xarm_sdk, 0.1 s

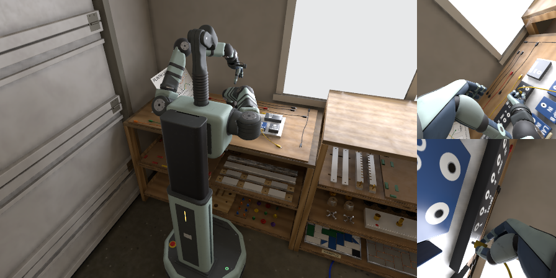R 663 -23 82, 37 -69 -62, 86 51 -6, 0, tips 14 30 104, 13 48 106, 5 38 52, -9 36 46. L 562 23 338, 0 0 -100, -100 0 0, 81, tips 13 10 103, 18 -89 104, 3 -89 105, -11 -90 102. Base. Camera -867 -504 996, 72 37 -58, 44 -90 -3
right.set_servo_cartesian([663.0, -22.9, 82.3, -174.9, 51.3, 124.6])
right.set_gripper_position(2)
right.move_thumb(13.6, 30.1, 103.8)
right.move_index(13.3, 48.0, 105.7)
right.move_middle(5.4, 37.8, 52.3)
right.move_ring(-8.7, 36.4, 46.3)
left.set_servo_cartesian([561.8, 22.9, 338.0, 179.9, 0.0, -90.0])
left.set_gripper_position(850)
left.move_thumb(12.6, 10.3, 103.3)
left.move_index(17.8, -89.0, 104.3)
left.move_middle(3.4, -89.5, 105.3)
left.move_ring(-10.6, -90.1, 102.1)
base.move(0.0, 0.0, 0.0)

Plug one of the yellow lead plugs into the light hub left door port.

right.set_servo_cartesian([662.8, -23.6, 78.4, -174.6, 51.2, 124.8])
right.set_gripper_position(0)
right.move_thumb(18.6, 66.1, 81.8)
right.move_index(22.3, 10.0, 78.7)
right.move_middle(5.4, 37.8, 53.0)
right.move_ring(-8.6, 36.4, 46.3)
left.set_servo_cartesian([562.0, 22.7, 338.0, 179.9, 0.0, -90.0])
base.move(0.0, 0.2, 0.0)
